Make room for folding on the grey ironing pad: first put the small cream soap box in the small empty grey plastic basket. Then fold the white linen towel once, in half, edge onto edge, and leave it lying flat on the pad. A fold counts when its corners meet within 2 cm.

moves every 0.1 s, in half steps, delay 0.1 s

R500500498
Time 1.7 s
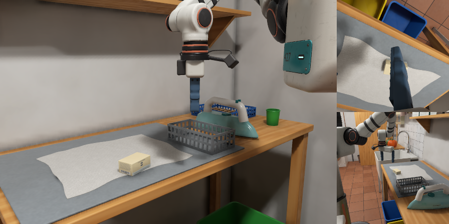C512 R517536419500600500492500400096e555442456

R500494498
R498482498e500482500
R499466496e496464499
R501454496e504458503
R501446496e509460504
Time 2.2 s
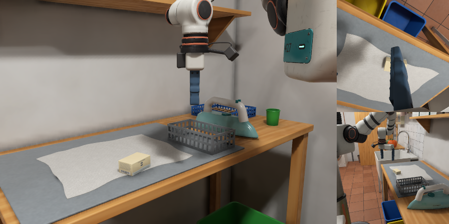C512 R517530419500600500492500400096e555438456

R500452498e505462503
R500458498e502462502
R498460498e500462502
R498470498e494462501
R499486496e492478500
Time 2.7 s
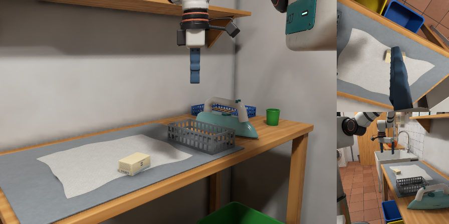C512 R517517419500600500492500400096e555424456

Re498494502
R500498498
hold
hold
hold
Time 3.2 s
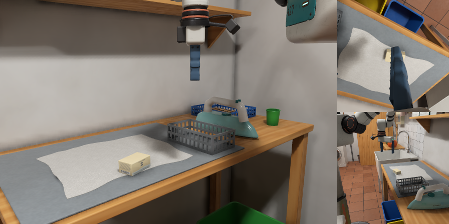C512 R517517419500600500492500400096e555423457

R496498497
R489498502501504504500
R477496512500510508500
R465494522500514512500
R457492530501518516500
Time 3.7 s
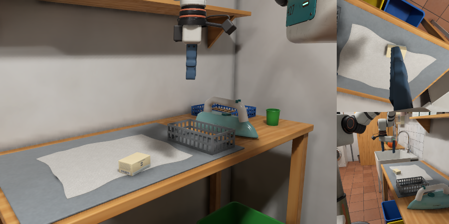C512 R513516421496600500487499401096e556425458

R447488538500526520500
R440486547500532522500
R435488558499538524500
R434490566497546526500
R436494575495552525500
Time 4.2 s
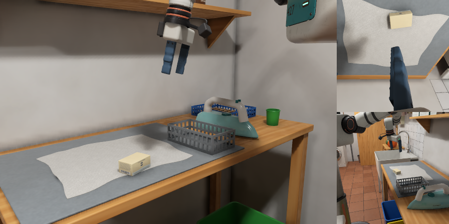C512 R496513437474596503455491411096e565442468

R439502580493558525500
R445512581489562522500
R452524578486566518500e501616504
R460536569483568513500
R467552555480568508500
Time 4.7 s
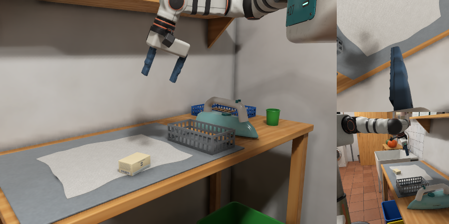C512 R482518460461592511417470454096e566472470

R472564537479568502500
R475572515478564498500
R479578494477560493500
R480578476476556489500
R484574458476548485500
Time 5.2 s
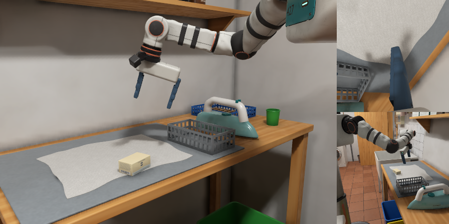C512 R475538463473596510405471515096e555498459

R485568444479542484500
R489558434483534482500
R491548431485528483500
R493538435487522485500
R493528442491516486500
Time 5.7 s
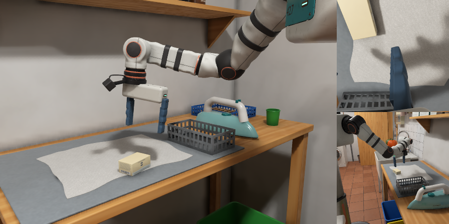C512 R472553447489599500412490546096e545508446

R497518453492512488500
R499512465495508493500
R500506480497504495500
R502500492
hold
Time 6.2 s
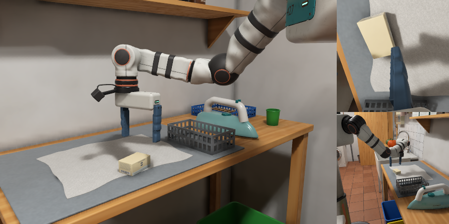C512 R471558438498600495416501554096e538511438

hold
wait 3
R503498496
R503498495
hold
hold
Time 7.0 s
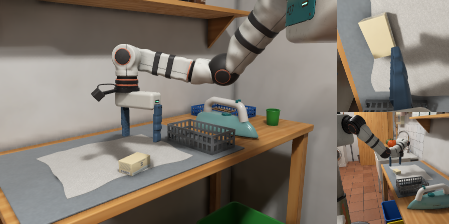C512 R471557438497600495416500554096e539511438

hold
R496518497500502500488
R493540496500502500477
R491556494500502500500
R493562495
R497558495502502502500
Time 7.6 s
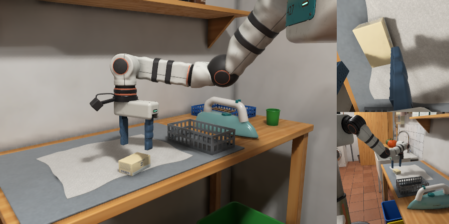C512 R470566437498600495417501555073e537512435

R500548498
R502536498
R502524498500500500470
R505512493
R510502490
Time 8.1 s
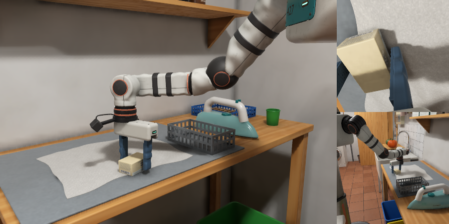C512 R469578437497600496417500556073e537513432

R509498494
hold
hold
hold
R500472498
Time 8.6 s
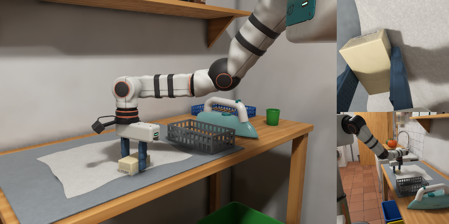C512 R471579436497600496417500556050e538514432

R500442498
R502416498
R507402504
R525416529500504498500
R542440557503506496500
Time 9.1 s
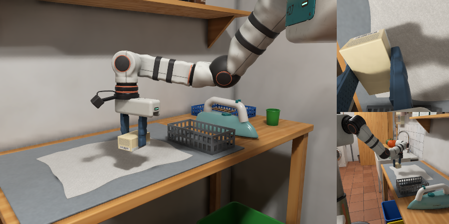C512 R472558439497600496418500557050e540511439

R556470578503508496500
R564490590503512495500
R567498595505512495500
R567498593505510495500
R567498593505510495500
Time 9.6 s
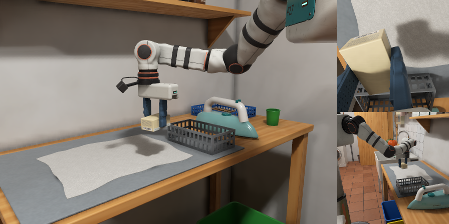C512 R489554464501600499423501564050e554502456

R565498593505512495500
R565498593505512495500
R565498593505510495500
R565496593507510497500
R564500588507512497500
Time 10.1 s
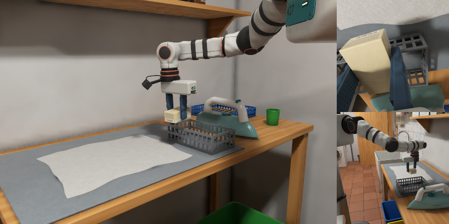C512 R505554488504600503430501571050e564490465

R553514574505510497500
R540532555505506497500
R523554529503504496500
R509568508
R499570496
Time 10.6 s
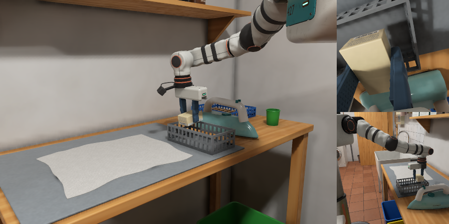C512 R516563504507600505435500576050e566488466

R497560493
R497542493
R500526492
R499512494
hold
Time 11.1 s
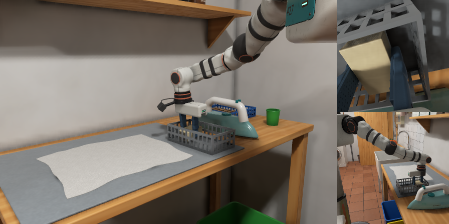C512 R516576504507600506435500576050e560496461

hold
hold
hold
R498498500500500500515
R495494503
R498472502
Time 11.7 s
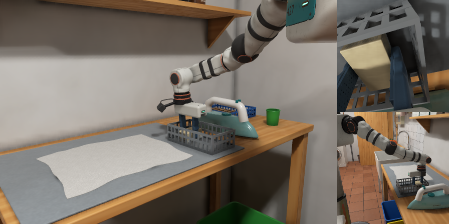C512 R516576504507600506435500576062e559497461

R500446498
R502420498
R503404496
R503408496
R501420496
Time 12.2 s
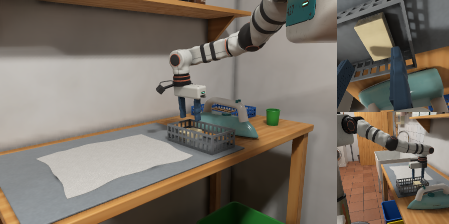C512 R516555505507600506435500576065e566485467

R499438496
R501456496
R501476496
hold
hold
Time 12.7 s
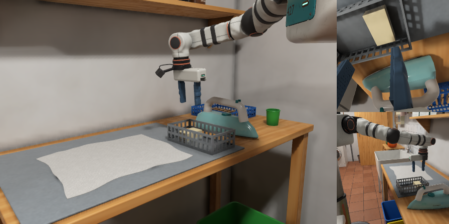C512 R515545504507600506435500576065e568477470

hold
R501500496500500502500
R491504492499500506500
R473512482497502514500
R453520470494504521500
R435524458492506531500
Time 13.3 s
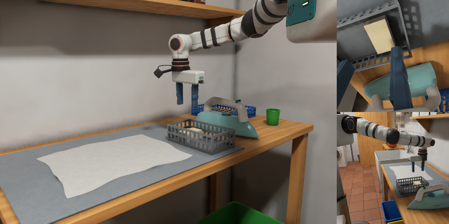C512 R511547502500600504436497577065e568478469

R416524449490508541500
R402520438484514550500
R387510431478520557500
R380496427473528564500
R376478426468536567500
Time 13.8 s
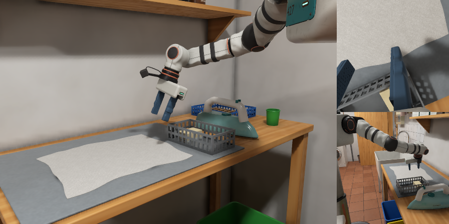C512 R485552487457590493452484587065e568488466

R383460434462544570500
R394446448455554571500
R413438468448562567500
R435436487442568564500
R462446509437574559500
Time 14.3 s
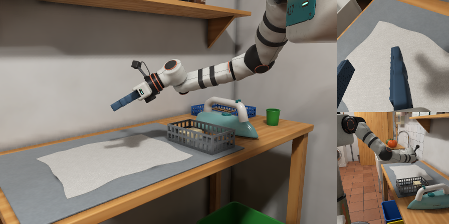C512 R456540474410544501506511599065e568504456

R484462527436578553500
R501486537445580540500
R502512529460578518500
R495540505473564493500
R484562466480542469500
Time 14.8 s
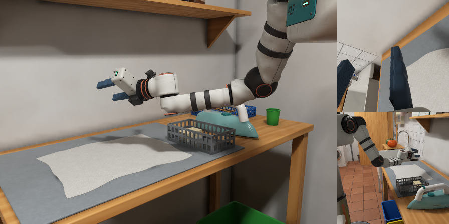C512 R453537482418525552555562557065e563520437

R474572427478520457500
R467570391473500452500
R464558364471484453500
R465542348470472457500
R466526344471464462500
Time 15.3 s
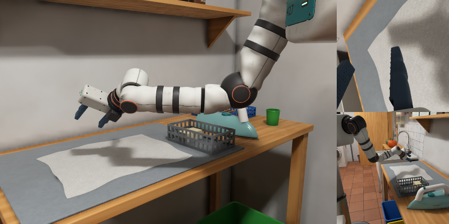C512 R443556451442570542580541543065e539521409

R471510349474460468500
R480498365478460477500
R486492385481464484500
R491488413484472489500
R497490444489482492500
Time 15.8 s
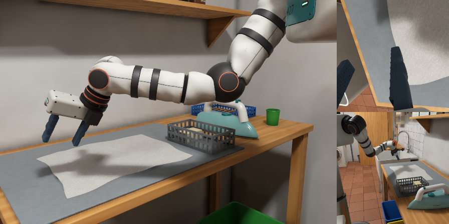C512 R438557419450586511571534562065e531516398

R501496474495492497500
R502498492498498500500
hold
hold
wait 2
R502502498
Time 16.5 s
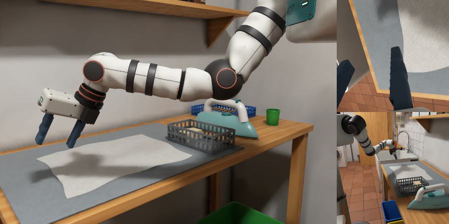C512 R437556413451587505568534565065e529514396

R502514498e500516500
R500532498e500534500
R500542498e500542500
R500544498e500542500
R502542498e500542500
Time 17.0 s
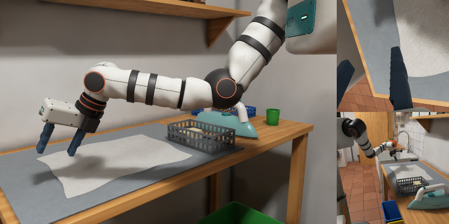C512 R437563413451587505568534565065e529520396

R502530498e500538500
R502512498e500522500
hold
hold
hold
